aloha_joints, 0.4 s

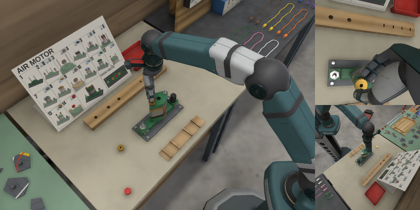R joints 41 40 69 71 43, 518 -355 173, -7 60 -80, 9 -79 -60, 27, tips 15 26 125, 21 68 125, 4 68 125. Torso joints 630. Base. Camera 514 238 964, -2 -58 -82, -100 3 0
[0.717, 0.695, 1.212, 1.237, 0.744, 0.28, 0.015, 0.026, 0.125, 0.021, 0.068, 0.125, 0.004, 0.068, 0.125, 0.630, 0.000, 0.000, 0.000]

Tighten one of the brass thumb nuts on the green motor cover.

[0.665, 0.770, 1.083, 1.291, -0.123, 0.29, 0.015, 0.026, 0.125, 0.021, 0.068, 0.125, 0.004, 0.068, 0.125, 0.630, 0.000, 0.000, 0.000]
